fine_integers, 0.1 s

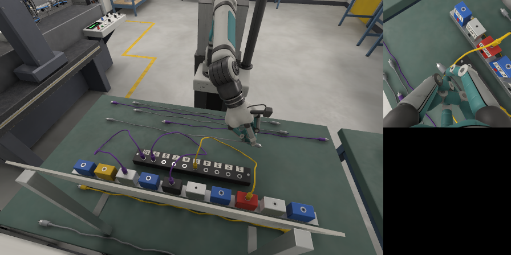R 646 202 134, 26 51 -82, 13 -86 -49, 22, tips 0 23 109, 9 -3 144, -16 -18 82, -6 7 144, -23 -8 146. Base. Camera 1047 88 619, -65 -15 -75, -22 97 0
64560,20152,13405,-25778,-800,-3879,2162,0,2312,10949,873,-272,14405,-1568,-1819,8161,-582,725,14391,-2304,-758,14646,0,0,0

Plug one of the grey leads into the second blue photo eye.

67452,18980,14871,-26485,-3112,-5850,1812,0,2777,10017,241,159,13917,-1264,-1673,9316,121,204,13850,-2304,-758,14646,0,1,0
